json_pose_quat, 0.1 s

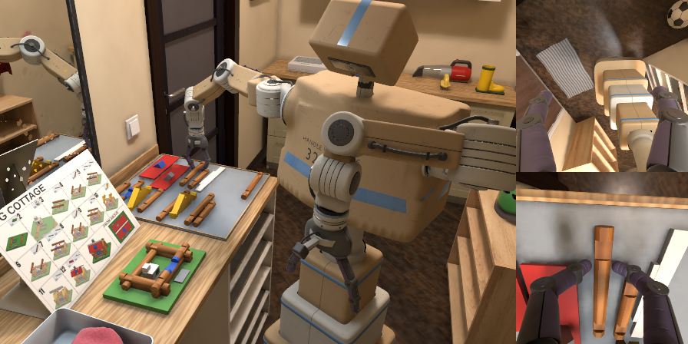R -53 -741 25, 0 0 -100, -42 91 0, 25, tips 0 -22 146, 0 21 146. L 375 163 273, 0 0 -100, 0 -100 0, 126, tips 0 75 146, 0 -74 147. Base. Camera 908 480 841, -65 -60 -48, -69 72 3
{"right": {"position": [-0.053, -0.741, 0.025], "rotation": [0.000, -0.214, 0.977, 0.001], "gripper": 0.025, "thumb": [0.000, -0.022, 0.146], "index": [0.000, 0.021, 0.146]}, "left": {"position": [0.375, 0.163, 0.273], "rotation": [0.000, -1.000, 0.000, 0.001], "gripper": 0.126, "thumb": [0.000, 0.075, 0.146], "index": [0.000, -0.074, 0.147]}, "base": [0.000, 0.000, 0.000]}

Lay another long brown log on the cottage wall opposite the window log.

{"right": {"position": [-0.052, -0.741, 0.024], "gripper": 0.024, "thumb": [0.000, -0.019, 0.146], "index": [0.000, 0.019, 0.146]}}
